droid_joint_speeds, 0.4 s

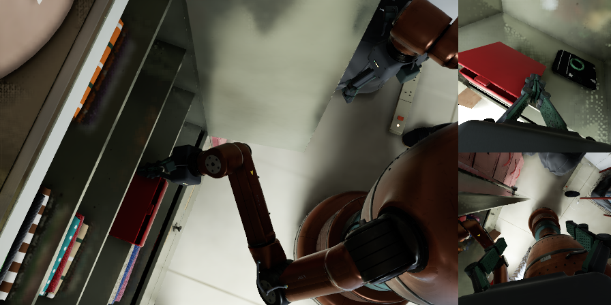R joints 106 34 -55 121 117 -98 115, 348 63 428, 0 0 -100, 0 -100 0, 138. L joints -1 26 3 112 -22 -85 64, 469 622 111, 37 72 -59, 89 -46 0, 0. Torso joints 455. Camera 79 533 1489, 24 -10 -97, -41 -91 -1

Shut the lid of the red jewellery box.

[0.00, 0.00, 0.00, 0.00, 0.00, 0.00, 0.00, 0.00, -0.10, -0.01, 0.00, 0.00, 0.10, 0.08, -0.02, 1.00, 0.001]
